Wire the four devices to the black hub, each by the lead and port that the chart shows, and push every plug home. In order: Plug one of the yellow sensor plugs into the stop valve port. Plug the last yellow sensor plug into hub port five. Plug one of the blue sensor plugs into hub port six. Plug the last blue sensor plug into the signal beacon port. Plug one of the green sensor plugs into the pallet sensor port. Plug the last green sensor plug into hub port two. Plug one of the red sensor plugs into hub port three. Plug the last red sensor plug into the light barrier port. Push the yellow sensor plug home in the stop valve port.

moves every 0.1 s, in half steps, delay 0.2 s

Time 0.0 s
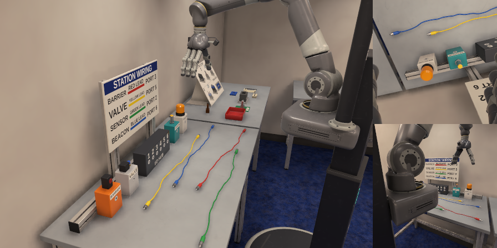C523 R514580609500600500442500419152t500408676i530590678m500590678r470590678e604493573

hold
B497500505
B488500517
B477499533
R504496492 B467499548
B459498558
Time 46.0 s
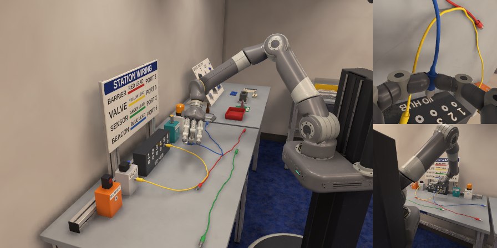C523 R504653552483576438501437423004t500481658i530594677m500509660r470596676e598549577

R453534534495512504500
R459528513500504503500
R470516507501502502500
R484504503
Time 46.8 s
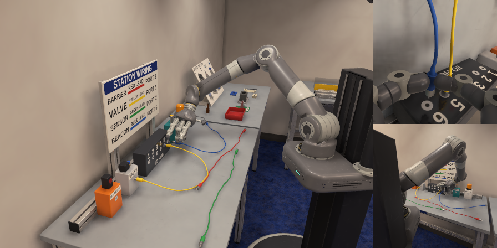C523 R490660565470570436488430429004t500481658i530594677m500509660r470596676e593562587

hold
hold
hold
R499500498
hold
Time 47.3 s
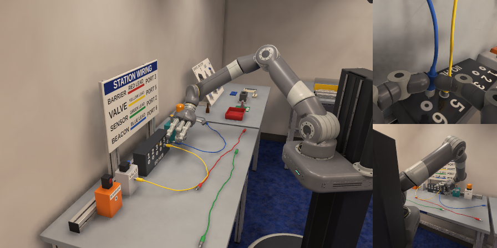C523 R490660564470571436489430429004t500481658i530594677m500509660r470596676e593562587

hold
hold
hold
hold
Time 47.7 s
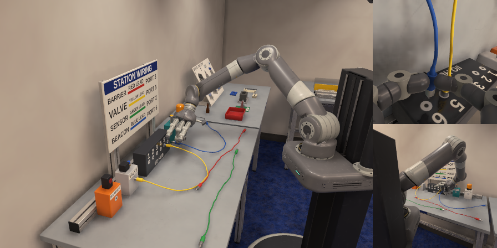C523 R490660564470571436489431429004t500481658i530594677m500509660r470596676e593562587

R497500503500504497500
R493498504498506494500
R490498503499504496500
R488502505
R487500506
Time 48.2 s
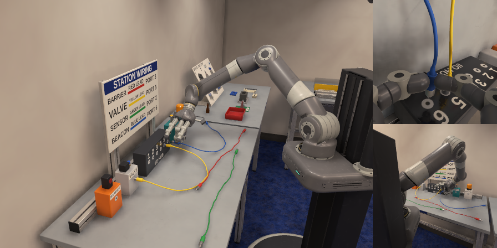C523 R488660565470571436485430430004t500481658i530594677m500509660r470596676e592562586

R485500504
R487500503
R487500503
R488498505
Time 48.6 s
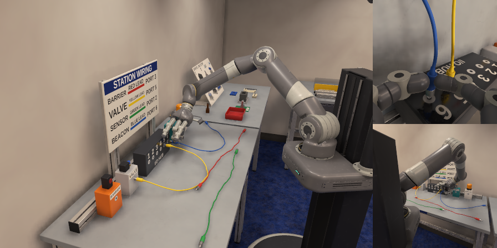C523 R485660566470571436484431430004t500481658i530594677m500509660r470596676e589564586

R485496507
R482496507
R480496507
hold
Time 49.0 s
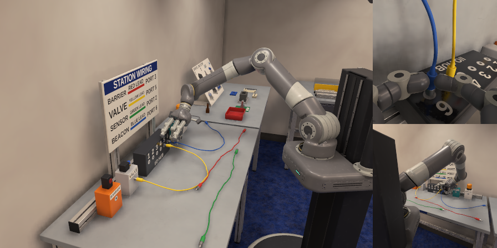C523 R483660567471571436484430430004t500481658i530594677m500509660r470596676e587566586

R488496505
hold
hold
hold
hold
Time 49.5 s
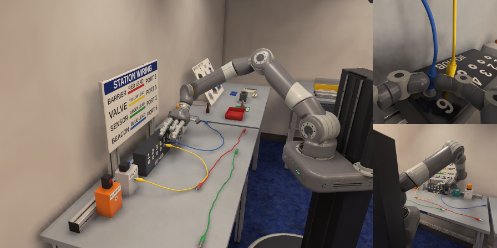C523 R483660567471571436484430430004t500481658i530594677m500509660r470596676e587566586

R494496502
R500496500
R503496500
Rt500513493m500480487r500499500
R500496500t500505498m500493496
R498496501t500499500m500501500r500501500
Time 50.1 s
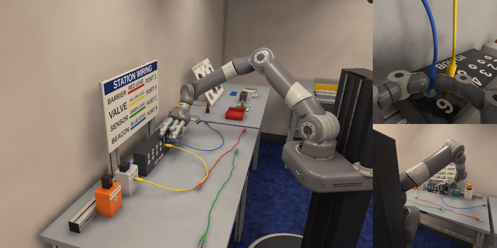C523 R483660567470571436484431430004t500481658i530594677m500509661r470596676e587566586

Rt500498500m500502500r500501500
Rt500497499m500503500
Rt500496499m500504500
Rt500489500i500515492m500514499r500514492
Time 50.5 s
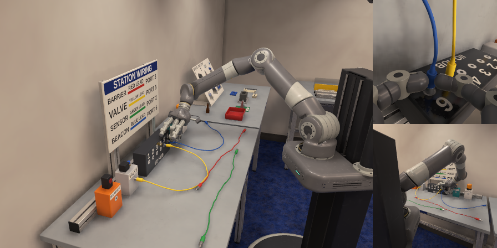C523 R483659567470571436484431430007t500479659i530594677m500510661r470596676e587566586

Rt500493500i500522487m500512500r500521487
Rt500498500i500522486m500509500r500520487
Rt500502500i500515489r500515489
Ri500510492r500510492
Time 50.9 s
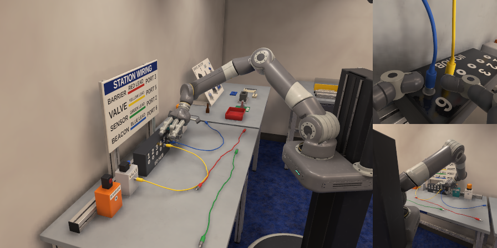C523 R483659567470571436484431430027t500471658i530610668m500522660r470611668e587566586

R503500500t500502500i500507494r500507494
hold
R500500500i500503498r500502498
hold
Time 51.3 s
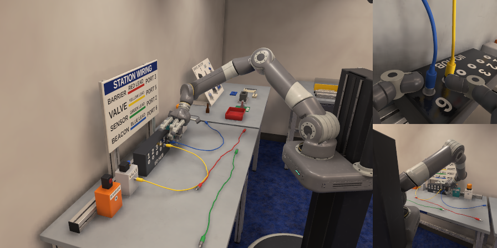C523 R483659567470571436484431430026t500474658i530622659m500523661r470622659e588566586

R507488505
R518468516
R535446523502502499500r500501500
R548428523504504499500
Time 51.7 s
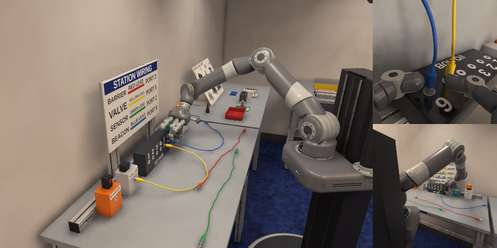C523 R484657568470571436484431430026t500474658i530625657m500523661r470624657e590564586

R555428538510510497500
R561446566515516493500
R563462588518520490500t500501499m500497498r500499501
R564470595521522490500t500503498i500497502m500494497r500496503
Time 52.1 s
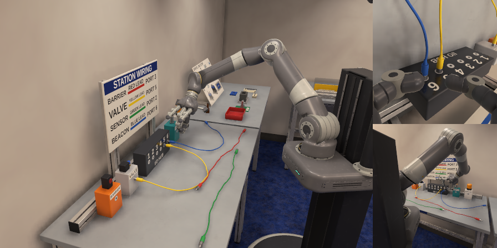C523 R495643575467575443479435427026t500474658i530625657m500523661r470625657e601550580

R563468591522522489500t500501499i500499500m500497499r500499500
R563466591521522488500t500503499i500497502m500495499r500497503
R563466591520522486500t500500501i500502498m500503502r500503498
R566462588518522485500
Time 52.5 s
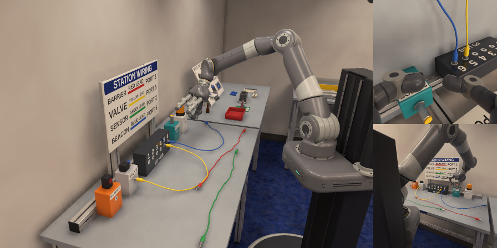C523 R509636596465585461462449423020t500476657i530622658m500519659r470622659e610541572

R565462587518522485500
R563466591518522485500
R554486596517524483500
R541514602517524483500i500501500
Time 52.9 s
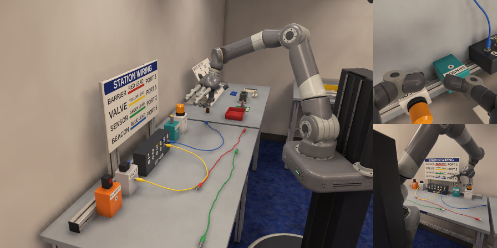C523 R521629614468592477446463425022t500476658i530624657m500521660r470624658e613537567

R522544601516522482500
R506566594514520483500
R495574585511516485500
R493572573511514488500
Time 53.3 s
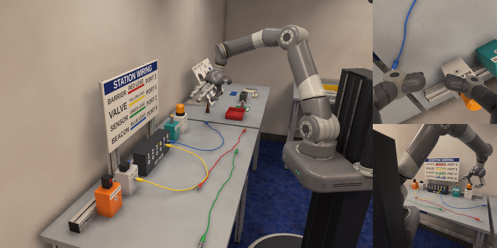C523 R531633639479598495428481433023t500476658i530625656m500522660r470624658e608542573

R493570563511512488500
R492570553509512489500
R492568540508508494500
R495564525505504496500
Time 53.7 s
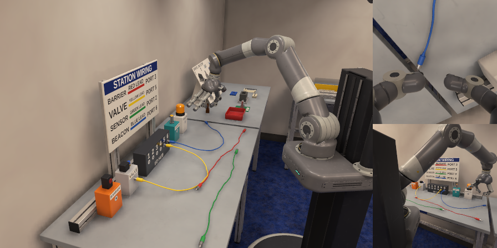C523 R530649655489599503420493441023t500476658i530625657m500522660r470624658e599554582

R496554511
R497542503
R499526498
R500510500
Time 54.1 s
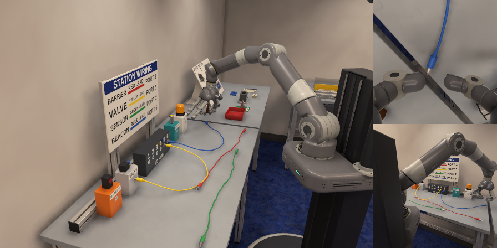C523 R530661660492599505418496443023t500476658i530625657m500522660r470624658e595560586

hold
hold
hold
R500526500500504500500
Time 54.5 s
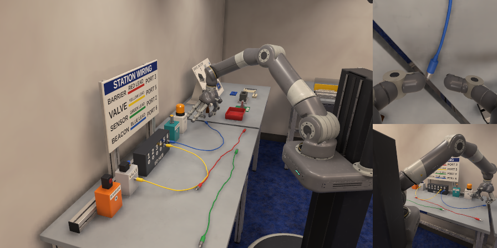C523 R529664660491599506418496443023t500476658i530625657m500522660r470624658e595560586

R500550500503506500500
R500550500
R499534498500500500500
R499524498
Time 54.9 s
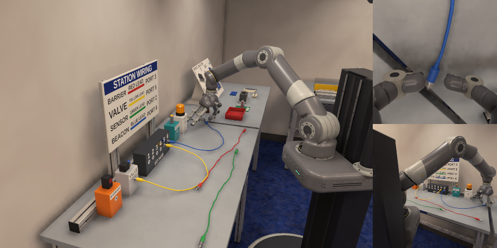C523 R529672660492599507416497446023t500476658i530625657m500522660r470624658e594562587

R497520500
R500508500
Rt500500501
Rt500504501m500495500
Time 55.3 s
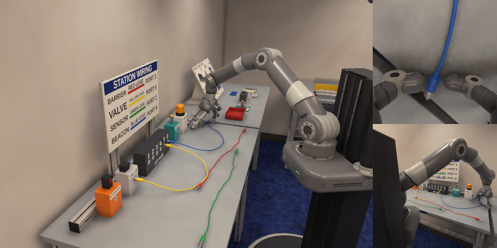C523 R529675660492599507416497445022t500476657i530625657m500522660r470624658e593564588

hold
R499508498
Rt500503501m500496501
Rm500496501
Rt500502501m500496501
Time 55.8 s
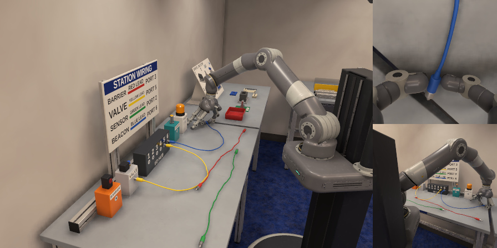C523 R530675660492599507416497445014t500480657i530625657m500517659r470624658e593564588

Rt500498501m500499500
Rt500504498i500498502m500492495r500499501
R499502498t500509495i500494505m500483490r500495504
R499492498t500514493i500492507m500478486r500491507
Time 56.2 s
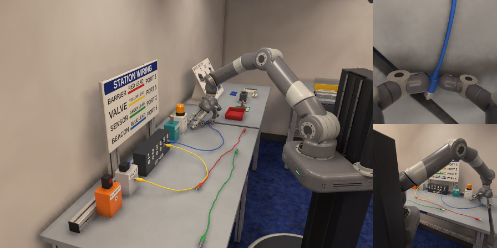C523 R529675660492599507416497445010t500481657i530625657m500515660r470624658e593564588

R499476498t500513493i500492507r500491507
R500458500t500515492i500492506m500479487r500492506
R500452500i500492506r500492505
R500458500i500493505m500478487r500492505
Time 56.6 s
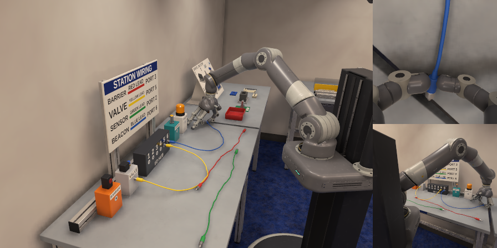C523 R529672660492599507416497445006t500483656i530617664m500512658r470615665e594562587

R500472500i500492505r500492505
R500488500i500495503r500492505
Ri500496502r500492505
Ri500496502r500493504
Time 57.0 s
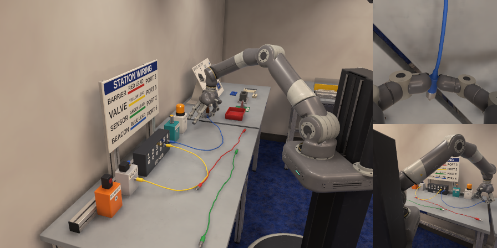C523 R529664660491599507416497445005t500483657i530607670m500512659r470606671e595560586

Ri500495503
R502484499i500495503
R503458495500498503500
R514446473495486509500
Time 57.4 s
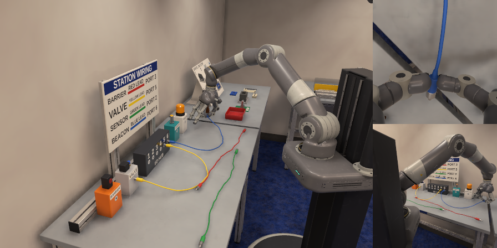C523 R529664660492599507416497445005t500483657i530602673m500512659r470598675e595559585

R527460439485468520500e579454491
R521478420478454526500
R497492419475448529500
R469498422469446528500
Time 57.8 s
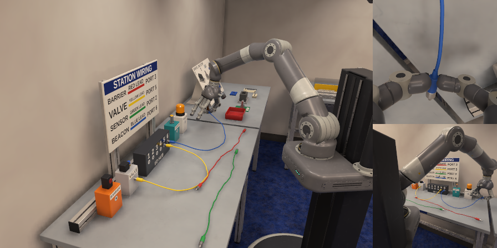C523 R533654651481598498428484433005t500483657i530600675m500512659r470598675e608551583

R454502426465446524500
R448504434464448520500
R447510437466452515500
R449522454472464510500
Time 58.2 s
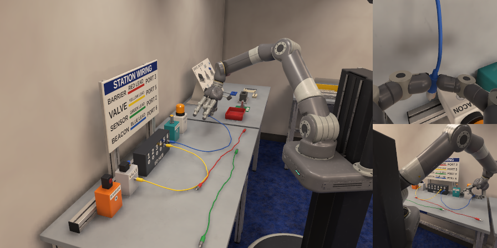C523 R526653633470589466465457417005t500483657i530600675m500512659r470598675e611560593

R449536483483482504500
R454538502491494502500
R464526507
R478510505
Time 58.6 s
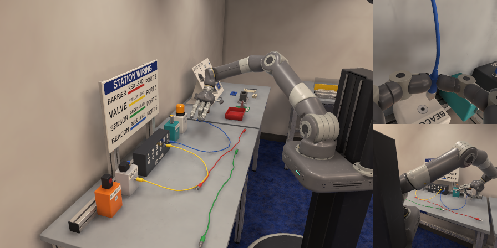C523 R515658626475580446486442420005t500483657i530600675m500512659r470598675e601577599

R491502502
hold
hold
hold
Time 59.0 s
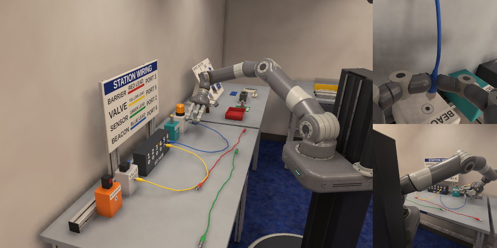C523 R511661627474580445487441421005t500483657i530600675m500512659r470598675e598580600

R490500501501502502500
R480500504
R480500507
R484500506
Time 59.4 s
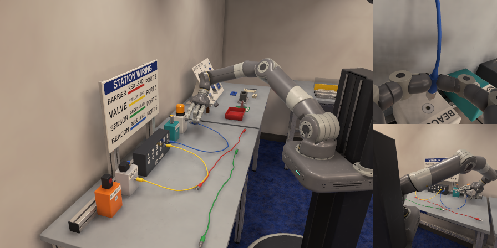C523 R510661627473580446486441420005t500483657i530600675m500512659r470598675e597581600

R487498503
R487498503
R488500505
R485498504
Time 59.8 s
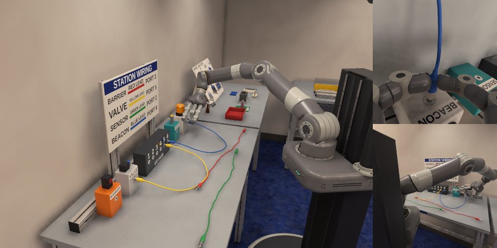C523 R506661628473580446486441420005t500483657i530600675m500512659r470598675e593584600

R483496504501500502500
R481498503
R484498503
hold
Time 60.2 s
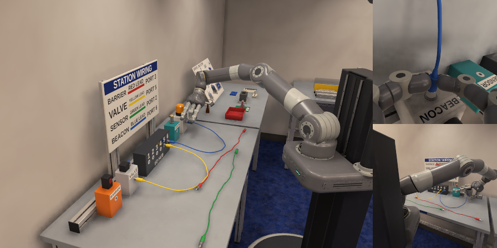C523 R504661630473580446486441420005t500483657i530600675m500512659r470598675e591586600

hold
R496496498
R501496494
R501496494
